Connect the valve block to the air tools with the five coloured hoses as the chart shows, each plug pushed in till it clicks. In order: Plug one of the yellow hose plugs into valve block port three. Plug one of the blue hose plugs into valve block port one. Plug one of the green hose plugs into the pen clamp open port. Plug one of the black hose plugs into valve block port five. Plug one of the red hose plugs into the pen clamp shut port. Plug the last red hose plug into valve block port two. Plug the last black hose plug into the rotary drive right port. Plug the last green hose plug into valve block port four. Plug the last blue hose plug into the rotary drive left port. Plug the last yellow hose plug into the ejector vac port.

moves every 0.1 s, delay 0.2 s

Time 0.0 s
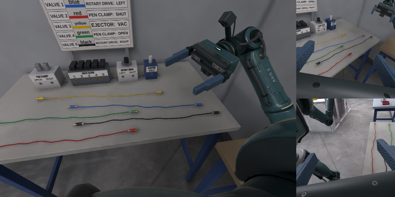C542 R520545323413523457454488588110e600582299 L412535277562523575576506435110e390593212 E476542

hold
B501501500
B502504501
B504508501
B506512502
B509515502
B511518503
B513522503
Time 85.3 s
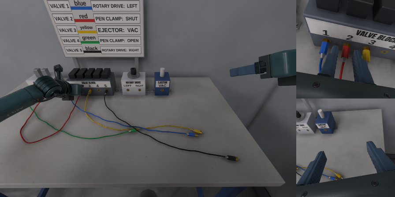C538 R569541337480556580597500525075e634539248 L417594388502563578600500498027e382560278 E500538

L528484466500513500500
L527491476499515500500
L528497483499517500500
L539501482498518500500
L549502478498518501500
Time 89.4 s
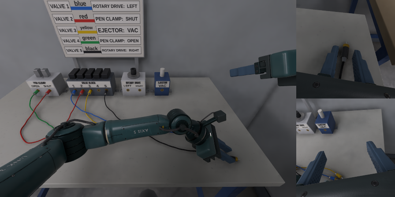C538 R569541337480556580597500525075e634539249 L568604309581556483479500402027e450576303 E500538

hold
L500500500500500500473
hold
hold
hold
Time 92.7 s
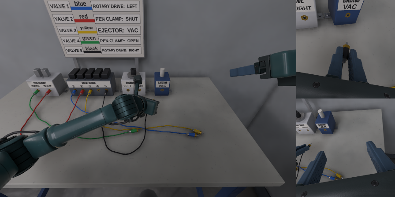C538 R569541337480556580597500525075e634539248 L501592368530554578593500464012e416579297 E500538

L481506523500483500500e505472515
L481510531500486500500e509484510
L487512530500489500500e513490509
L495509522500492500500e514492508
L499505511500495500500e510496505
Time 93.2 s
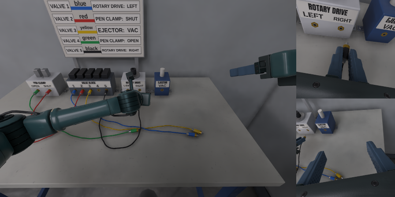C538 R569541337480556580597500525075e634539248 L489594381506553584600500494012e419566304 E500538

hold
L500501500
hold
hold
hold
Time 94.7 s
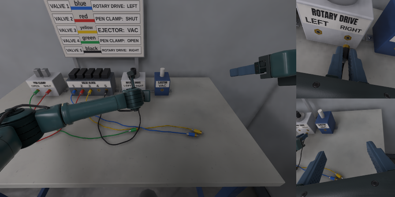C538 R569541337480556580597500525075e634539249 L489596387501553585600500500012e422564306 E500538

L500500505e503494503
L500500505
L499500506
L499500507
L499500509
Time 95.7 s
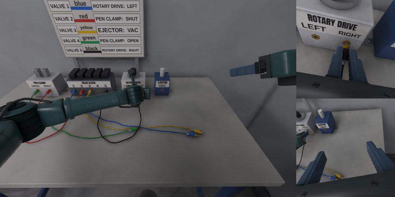C538 R569541337480556580597500525075e634539248 L489596390501554584600500499012e423561307 E500538

hold
hold
L499499499501500500500
L499499498
L500500498
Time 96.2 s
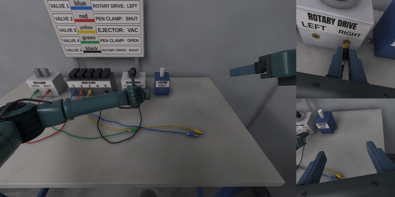C538 R569541337480556580597500525075e634539249 L489596390501553585600500499012e423561307 E500538

L500500499
hold
hold
hold
L500500496
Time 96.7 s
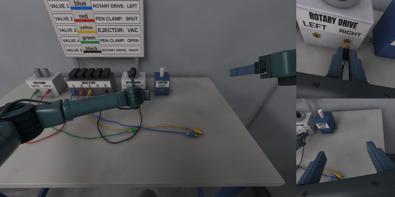C538 R569541337480556580597500525075e634539249 L489596389501553585600500499012e423562307 E500538

L500500492
L500500493
hold
hold
hold
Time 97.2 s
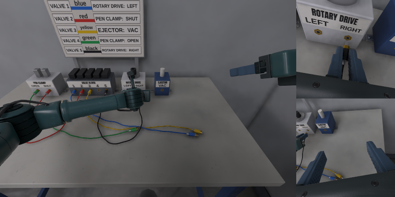C538 R569541337480556580597500525075e634539249 L489596387501553585600500499012e422562306 E500538

L500500501496500500500
L500500503492500500500
L500499503490500500500
L500500502491500501500
hold
L500500501498499500500
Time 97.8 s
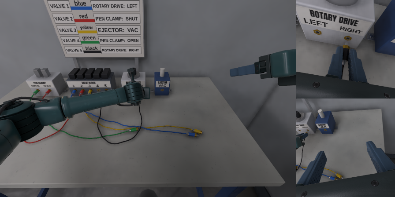C538 R569541337480556580597500525075e634539249 L489596387501562578600500499012e424559308 E500538

L500500500
L500499500500500500500
hold
L500500502
L501500503
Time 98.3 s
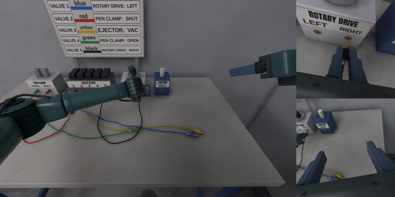C538 R569541337480556580597500525075e634539249 L489596388500565576600500500012e424559308 E500538

L501500504
L501499505
L500499506
L500500506
L500500506
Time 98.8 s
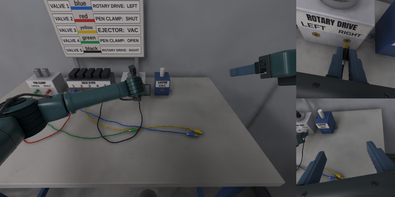C538 R569541337480556580597500525075e634539249 L490596390500565576600500500012e426558308 E500538

L500500507
L500501508
L500501509
L500501510
L500501509
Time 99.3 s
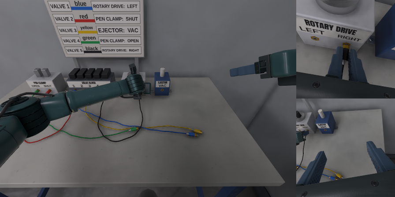C538 R569541337480556580597500525075e634539249 L490596392500565576600500500012e427558309 E500538

L500501501
hold
hold
hold
hold
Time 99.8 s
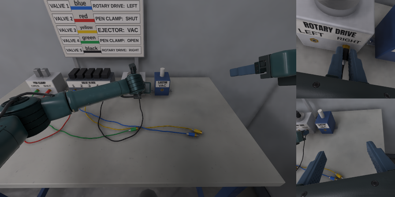C538 R569541337480556580597500525075e634539249 L490596392500565576600500500012e427558309 E500538

hold
L500500500
L500500498
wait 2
L500500498500500500515
hold
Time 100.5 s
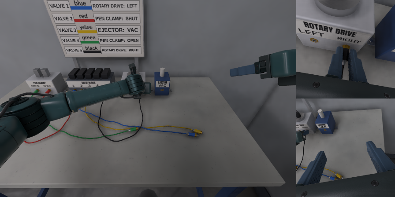C538 R569541337480556580597500525075e634539248 L490596392500565576600500500012e427558308 E500538

hold
hold
L500499498500501500500
L500492489500504500500
L500484478500508500500
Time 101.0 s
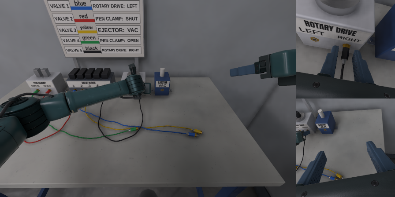C538 R569541337480556580597500525075e634539249 L490596391501565576600500499027e426558308 E500538

L498481467500512500500
L495484462499515500500
L495490467498517500500
L496496475497518501500
L495501478497518501500
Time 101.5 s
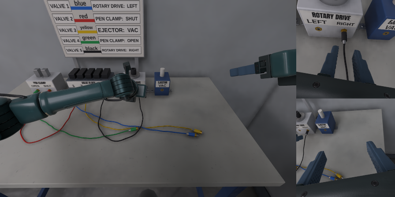C538 R569541337480556580597500525075e634539249 L488588376518565574597500476027e410556304 E500538

L494503477497518501500
L492504475497519501500
L491504473497519501500e475492483
L491505472498519501500e476492482
L491505473499518500500e476495480
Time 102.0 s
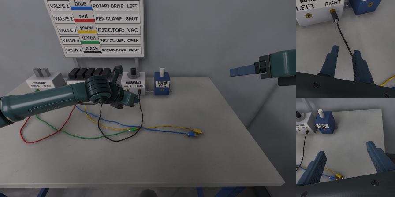C538 R569541337480556580597500525075e634539249 L484589363539569560583500445027e396553295 E500538

L491505473500518498500e476496478
L491505473501518497500e478499477
L491505473502518496500e479500476
L491506473502518496500
L491506473503518497500
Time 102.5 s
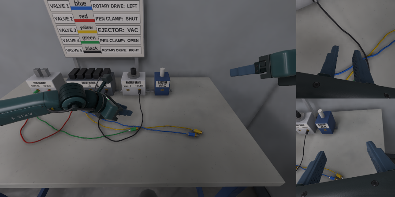C538 R569541337480556580597500525075e634539249 L480592348559567544560499420027e384551283 E500538

L491506474503518497500
L492505478502515497500
L494503484501511497500
L498502490501507499500
hold
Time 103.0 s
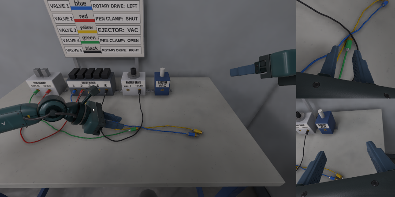C538 R569541337480556580597500525075e634539249 L475595336574562528535500406027e377552273 E500538

hold
hold
L512509505499501500500
L524517510499502500500
L527521511
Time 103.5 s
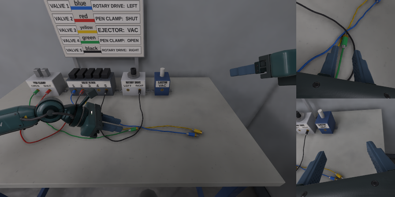C538 R569541337480556580597500525075e634539249 L477596335574562525532500405027e378553275 E500538

L520519508500501500500
L511512503
hold
L500500500
L499500500500500500473
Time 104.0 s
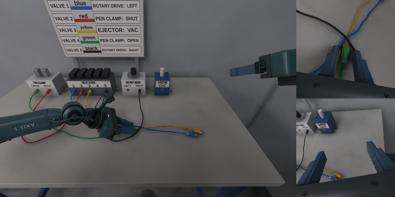C538 R569541337480556580597500525075e634539249 L486604339575562523530499405027e384558283 E500538

hold
L500501501
hold
L500501500
hold
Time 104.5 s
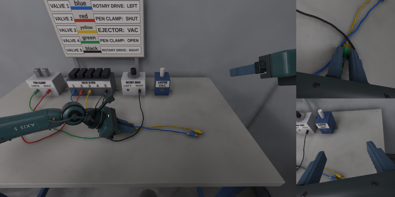C538 R569541337480556580597500525075e634539249 L486604339575562523530499405012e384558283 E500538

hold
hold
hold
L498485502500495500500
L494472506500489500500
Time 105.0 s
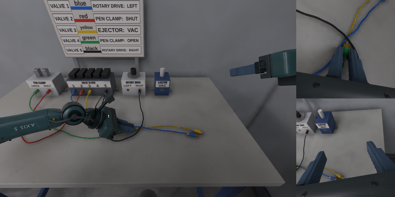C538 R569541337480556580597500525075e634539249 L486604339575562524530499405012e384558283 E500538

L486470513501485500500e491481494
L480479518500483500500e492485493
L479488519500481500500
L479495518500481500500
L475499520500481500500
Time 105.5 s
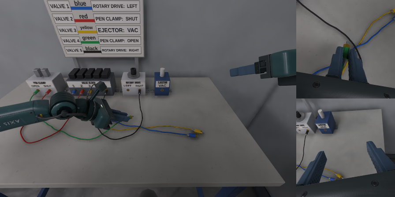C538 R569541337480556580597500525075e634539249 L478592346565562544556500417012e380551279 E500538

L469499525500481500500
L466499527500481500500
L466499527500481500500
L465499526500481501500
L465499526500481501500e499497500
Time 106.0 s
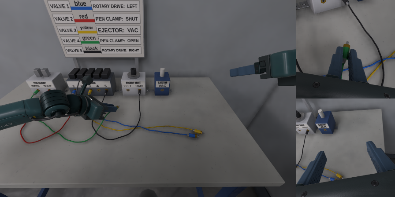C538 R569541337480556580597500525075e634539249 L462592359546562564581500441012e378553276 E500538

L465499526500481500500e500498501
L467498525500481500500
L474499519500482500500
L480501516500482501500
L482505523500483501500
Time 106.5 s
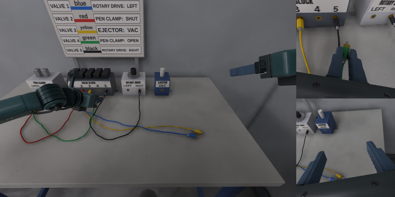C538 R569541337480556580597500525075e634539249 L444591371522562576596500473012e379553277 E500538

L482509532501485500500
L486511531501488500500
L494510522500491501500
L499506511500495501500
L500502504500498500500
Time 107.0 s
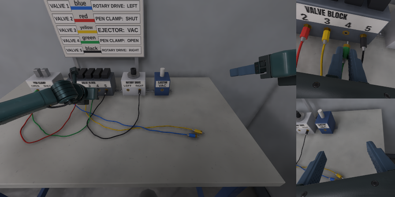C538 R569541337480556580597500525075e634539249 L437595385502562579600500498012e386557285 E500538

hold
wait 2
L500500501
L499500503
L500500505e502497503
L500500506e503498504
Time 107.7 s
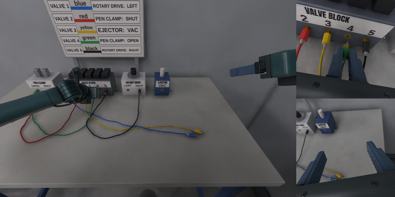C538 R569541337480556580597500525075e634539249 L437596386500562579600500500012e387558286 E500538

L500501505e502498503
L500501505
L500499505
L500499505
L500499506
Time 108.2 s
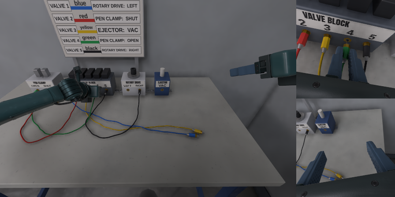C538 R569541337480556580597500525075e634539249 L436596389500562579600500500012e389557288 E500538

L500499506
L500499507
L500499508
L500499510
L500499510502500500500
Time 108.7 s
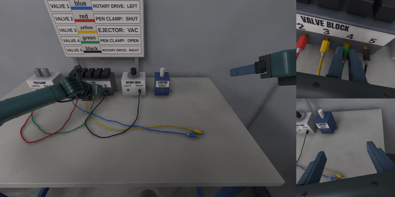C538 R569541337480556580597500525075e634539249 L437596391500563578600500499012e390557289 E500538

L500501501500500500500
L499500500501500500500
hold
L500500501
hold
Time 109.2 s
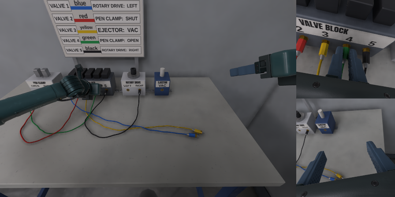C538 R569541337480556580597500525075e634539249 L437596391500562578600500500012e390557289 E500538

hold
L500500501501500500500
L499500499
L499499498501500500500
hold
hold
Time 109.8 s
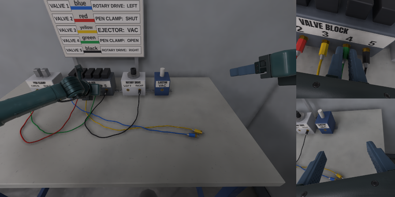C538 R569541337480556580597500525075e634539248 L437596391500562579600500499012e390557289 E500538

L500499500
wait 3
L500500499500500500515
hold
hold
L500500500
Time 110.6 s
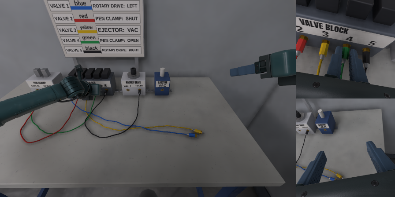C538 R569541337480556580597500525075e634539249 L437596391500562579600500500023e390557289 E500538

L500500499
L501494491500502500500
L503486479500506500500
L511481469501509500500
L522482464500510500500
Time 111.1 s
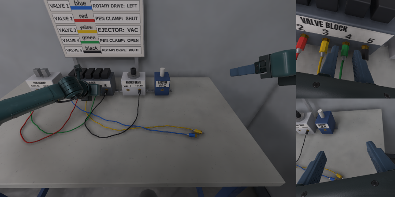C538 R569541337480556580597500525075e634539249 L437593387503562579600500496027e387556286 E500538

L526489471500513499500
L523495483500516499500
L521500489500517499500
L523501489500518499500
L529503486500518500500e499496500
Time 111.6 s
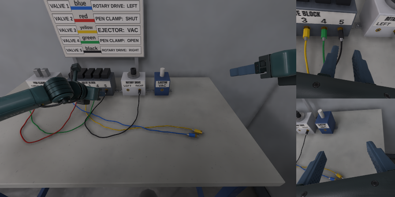C538 R569541337480556580597500525075e634539249 L449587374523561576596499471027e382554281 E500538

L534503484501518500500e502495504
L538503483501518499500e504498506
L539503481500518499500
L539503481500518499500
L538503481500518499500
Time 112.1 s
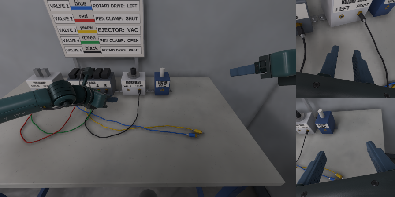C538 R569541337480556580597500525075e634539249 L467589366548560564580499441027e383552283 E500538

L537504481500518499500
L537503481501518500500
L537503481501518500500
L538503481500518499500
L537504481500518499500
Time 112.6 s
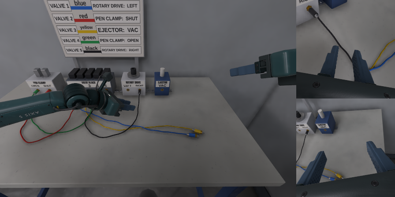C538 R569541337480556580597500525075e634539249 L488591356567559545556500417027e389553289 E500538

L536504481500518500500
L536503480500518500500
L537503480501518499500
L537503480501518499500
L536503481501518500500
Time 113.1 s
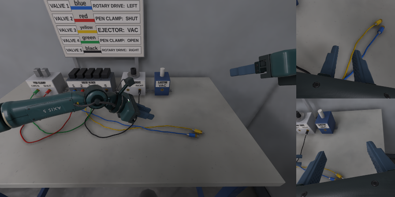C538 R569541337480556580597500525075e634539249 L508593345579558520525499403027e399557297 E500538

L535503481501518500500e528508514
L535504481500518500500e530508513
L529503484500515499500e528508511
L522502487500511499500
L512501493500506500500
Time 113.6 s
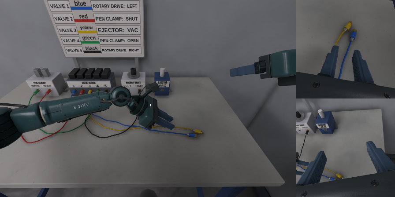C538 R569541337480556580597500525075e634539249 L526595335582558494493500400027e414562304 E500538

hold
L500500500
hold
L501501500
L508504499501501500500
L516509498501502500500
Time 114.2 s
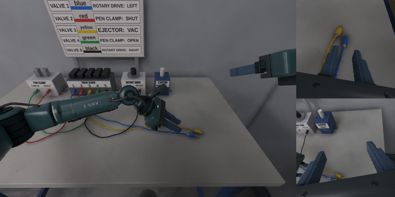C538 R569541337480556580597500525075e634539249 L529595333581558490488500401027e418563305 E500538

L522514498500502500500
L525516498500503500500
L522515497
L515513498
L507508499
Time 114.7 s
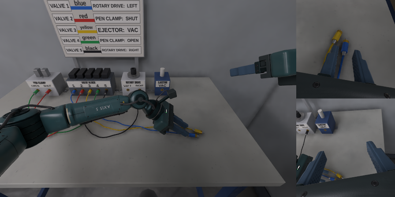C538 R569541337480556580597500525075e634539249 L539601332581558487483500401027e428567306 E500538

hold
L500501500
L500501500500500500473
hold
hold
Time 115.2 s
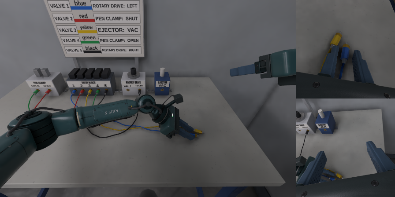C538 R569541337480556580597500525075e634539249 L542604331581558487484501401027e430568306 E500538

hold
hold
hold
L498486503500495500500
L494473506500489500500
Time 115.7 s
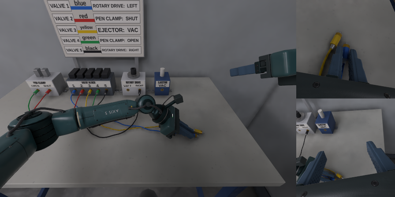C538 R569541337480556580597500525075e634539249 L542604331581558487483500401012e430568306 E500538

L486472511500486500500
L480481516500484500500
L482490515499483500500
L487496511499482500500
L483499513500482500500
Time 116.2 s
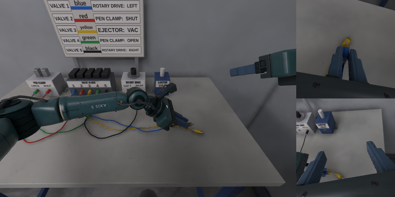C538 R569541337480556580597500525075e634539249 L535593337581558508510500400012e420557307 E500538

L476499517500482499500
L471499520499482499500
L471499521499482500500e481503491
L471499521500482501500e485504492
L471499521500482500500
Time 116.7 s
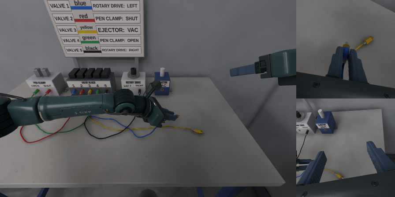C538 R569541337480556580597500525075e634539249 L522593347574557535542500409012e411555304 E500538

L470500521500482500500
L470500521500482500500
L470499520500482500500
L470499520500482500500e492503494
L470499521500482500500
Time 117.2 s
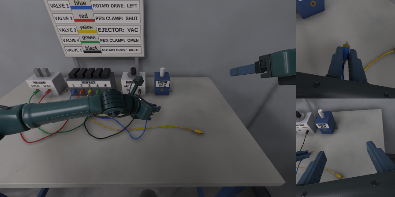C538 R569541337480556580597500525075e634539249 L506592358558557557570500429012e404560299 E500538

L469499521500482501500
L469500520500482501500
L470499519500482500500
L471499518500482500500
L474500516500482500500
